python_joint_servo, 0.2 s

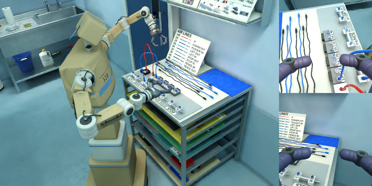R joints 61 74 -63 122 -8 3 172, 480 -200 376, 64 76 -9, 77 -64 1, 40, tips 0 -29 130, 0 28 130. L joints 99 71 -73 77 -84 35 135, 442 399 325, 35 -65 -68, -88 -48 0, 40, tips 0 29 130, 0 -28 130. Torso joints 584. Base. Camera 511 -1359 1157, -13 80 -58, 99 8 -10
right.servo_j([1.070, 1.294, -1.102, 2.125, -0.143, 0.061, 3.002])
right.gripper.move(0.040)
right.move_thumb(0.000, -0.029, 0.130)
right.move_index(0.000, 0.028, 0.130)
left.servo_j([1.730, 1.247, -1.276, 1.351, -1.460, 0.604, 2.360])
left.gripper.move(0.040)
left.move_thumb(0.000, 0.029, 0.130)
left.move_index(0.000, -0.028, 0.130)
torso.move(0.584)
base.move(0.000, 0.000, 0.000)

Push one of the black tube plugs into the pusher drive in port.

right.servo_j([1.069, 1.293, -1.103, 2.123, -0.142, 0.062, 3.001])
left.servo_j([2.087, 1.189, -1.785, 1.202, -1.480, 0.680, 2.211])
